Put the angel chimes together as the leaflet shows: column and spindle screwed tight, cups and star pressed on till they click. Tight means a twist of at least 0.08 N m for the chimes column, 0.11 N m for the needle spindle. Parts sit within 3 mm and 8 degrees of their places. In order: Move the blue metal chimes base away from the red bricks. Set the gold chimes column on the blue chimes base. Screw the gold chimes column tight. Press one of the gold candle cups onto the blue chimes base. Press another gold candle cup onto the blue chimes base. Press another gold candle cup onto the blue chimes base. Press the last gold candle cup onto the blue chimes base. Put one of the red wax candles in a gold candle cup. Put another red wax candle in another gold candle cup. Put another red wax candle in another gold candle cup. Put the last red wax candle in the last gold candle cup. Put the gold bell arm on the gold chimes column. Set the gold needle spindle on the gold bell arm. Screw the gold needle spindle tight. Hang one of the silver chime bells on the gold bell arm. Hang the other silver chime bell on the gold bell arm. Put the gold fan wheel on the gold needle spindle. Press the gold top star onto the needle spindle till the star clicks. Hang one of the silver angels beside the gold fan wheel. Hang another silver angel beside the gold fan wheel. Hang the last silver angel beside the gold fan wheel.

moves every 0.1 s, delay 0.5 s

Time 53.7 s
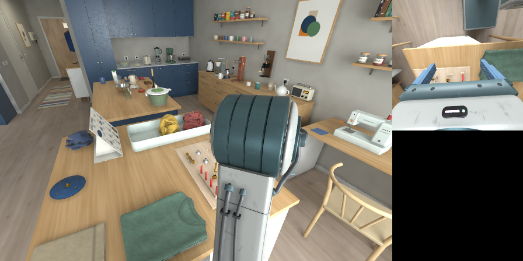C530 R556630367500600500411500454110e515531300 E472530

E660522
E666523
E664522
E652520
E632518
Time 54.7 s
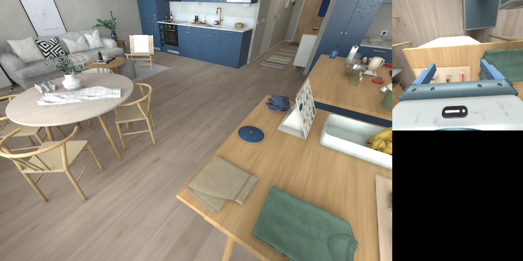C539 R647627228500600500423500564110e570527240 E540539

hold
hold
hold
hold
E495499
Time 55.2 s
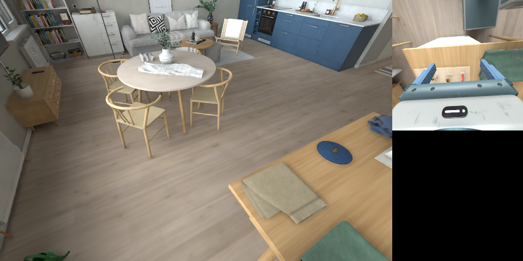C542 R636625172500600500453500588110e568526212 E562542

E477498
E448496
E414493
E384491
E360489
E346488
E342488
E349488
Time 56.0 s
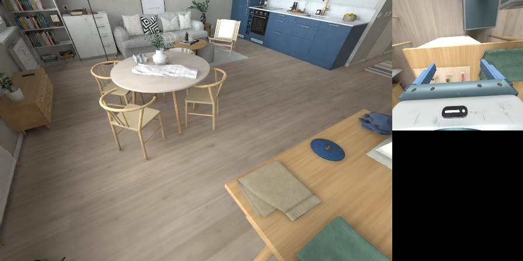C542 R639626181500600500447500585110e569527217 E558542

E366490
E392492
E425494
hold
hold
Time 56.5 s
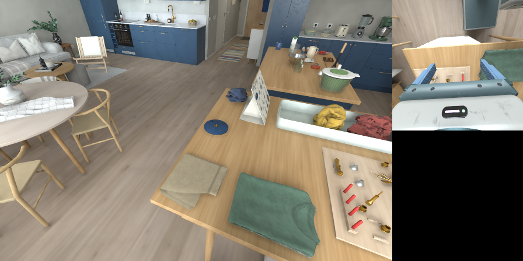C539 R637627285500600500405500530110e560528267 E518539

hold
hold
hold
hold
hold
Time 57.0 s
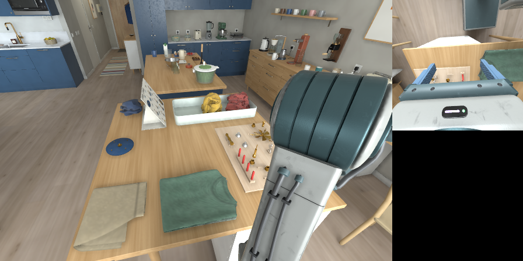C536 R588628350500600500403500477110e532529294 E486536

B500500501
B499500506
B498500513
B496500522
R499500500 B495500530
B494500537
B493500544
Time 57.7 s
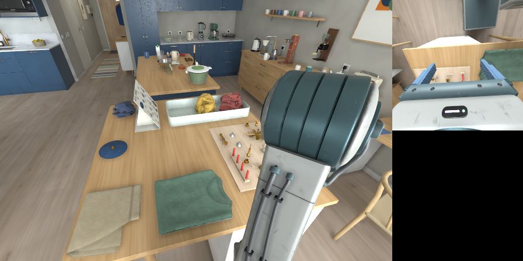C536 R585628351500600500403500474110e530529295 E485536

B492500550
R500500500 B491499556
B490499561
B489499567
B488499571
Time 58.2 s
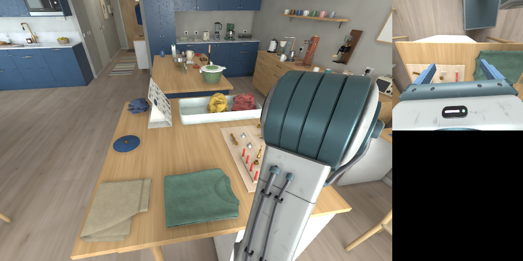C536 R585628352500600500403500474110e531529295 E485536

R499500500 B487499576
B487499580
B486499583
B486499585
B485499587
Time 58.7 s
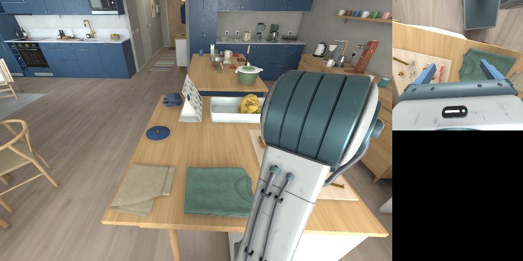C536 R585628352500600500403500474110e531529296 E485536

B486499589
B485499590
B485499589
B485499588
B486499587
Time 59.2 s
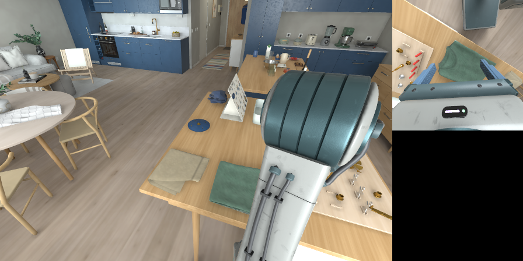C536 R584628352500600500403500474110e531529296 E485536

R500500501 B487498585
B487499582
B487499577
B487499572
B488499569
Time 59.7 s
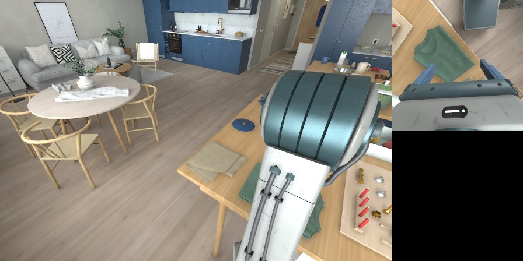C536 R584628352500600500403500474110e531529296 E485536

B490499564
R501500500 B491499558
B492499551
B492499545
B493499538
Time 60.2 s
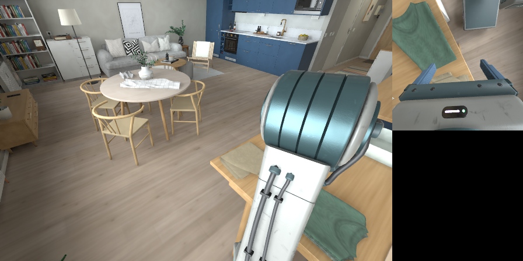C536 R584628352500600500403500474110e531529296 E485536

B495499531
B496499523
R500500500 B497499516
R501500499 B499499509
B502499503
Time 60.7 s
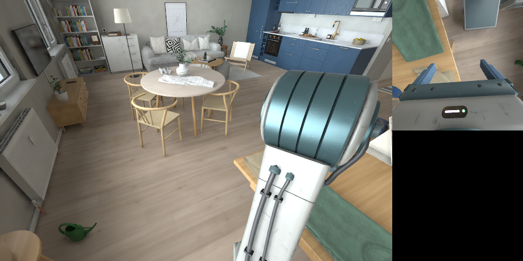C536 R585628352500600500403500474110e531529296 E485536

B509499501
B518499500
B529499502
B538500505
B547500507
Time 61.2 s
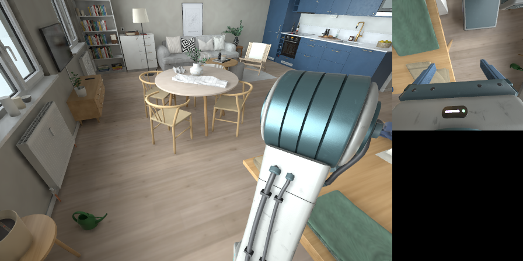C536 R585628352500600500403501474110e530529295 E485536

B554500506
B561500504
B566500504
B569501504
B571501504
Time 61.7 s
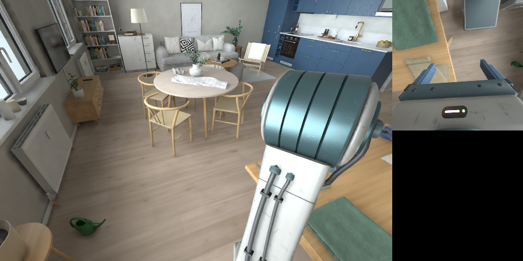C536 R585628352500600500403500474110e531529293 E485536

B572501504
B572501502
B570501502
B566501501
B561501501
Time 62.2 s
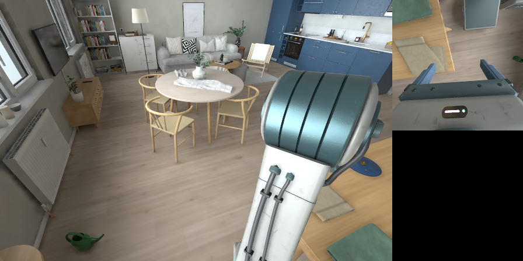C536 R585628352500600500403500474110e531529292 E485536

B555501500
B547501499
B539501499
B530501498
B520501498
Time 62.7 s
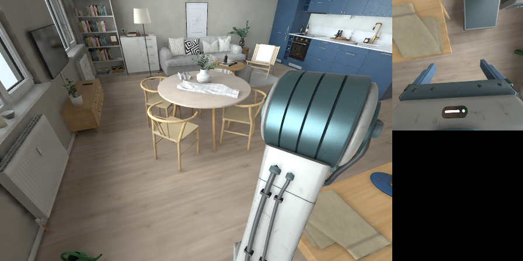C536 R585628351500600500403500474110e531529292 E485536

B510501498
B504501496
B506500493
B512500487
B519500480
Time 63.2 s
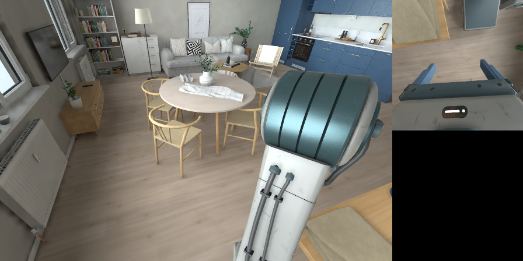C536 R585628351500600500403500474110e531529294 E485536

B525500473
B531499467
R501500500 B537499461
B542499456
B547498451
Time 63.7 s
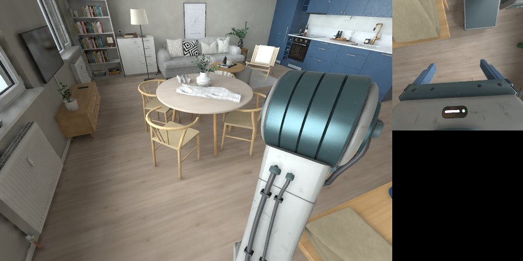C536 R585628352500600500403501474110e530529294 E485536

B552497445
B557497440
B561496438
B564496434
B567495431
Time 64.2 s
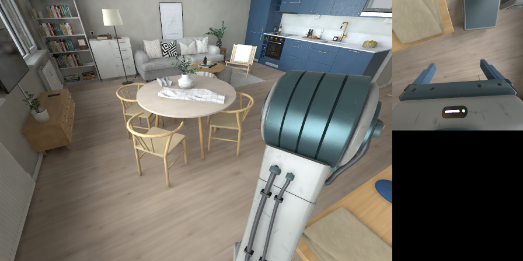C536 R585628351500600500403500474110e530529293 E485536

B570495429
B573495427
B575495426
R501500500 B576494424
B577494422
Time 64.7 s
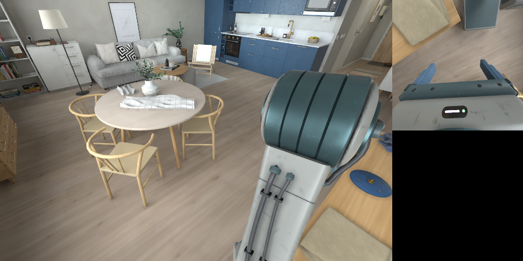C536 R585628351500600500403501474110e531529292 E485536

B577494424
B577494426
B577494425
B576494426
B574494428
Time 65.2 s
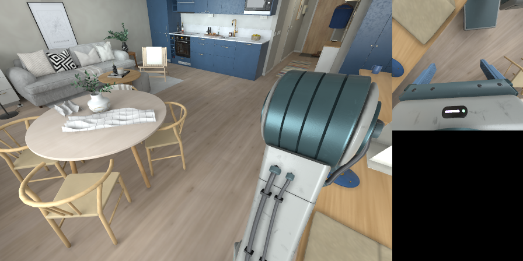C536 R585628351501600500403501474110e531529291 E485536

B571495430
B568495434
B565495436
B562496439
R500500500 B559496444
